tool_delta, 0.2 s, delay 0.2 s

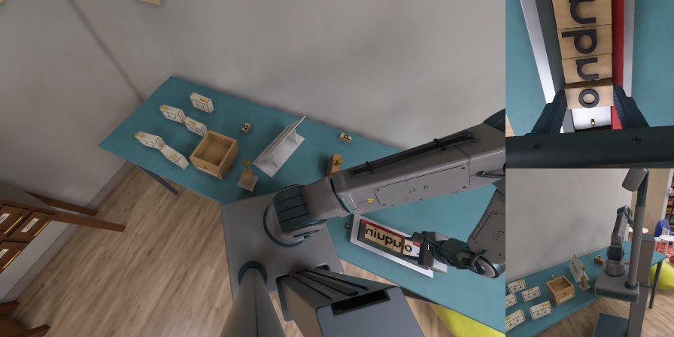R 582 693 20, 5 99 12, 41 -13 90, 55. Base. Head -12 63. Camera 746, 0 89 45, 100 0 0

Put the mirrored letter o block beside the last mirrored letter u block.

R501501511514499500490 B500500500 E500499
